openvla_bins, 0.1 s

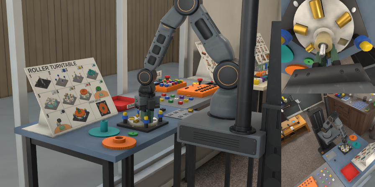R 28 110 1636, 1 98 22, 91 -10 40, 17. Base. Camera 496, 0 -98 -22

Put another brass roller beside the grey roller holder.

128 120 126 128 128 128 0 128 128 128
